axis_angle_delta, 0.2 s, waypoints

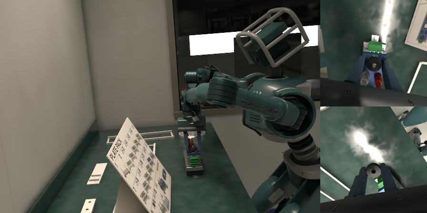R 352 -187 932, 0 0 -100, -89 46 0, 29. L 384 79 895, 0 0 -100, 100 -10 0, 37. Base. Camera 461 1409 1365, 3 -98 -21, -100 -1 -8

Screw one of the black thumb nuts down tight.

right position: 0.0 0.0 -0.1; rotation: 0.28 -0.51 -0.81 0.4; gripper: 0.0
left position: 0.0 0.0 0.0; rotation: -0.09 0.00 -1.00 0.1; gripper: 0.0
base: 0.0 0.0 0.0
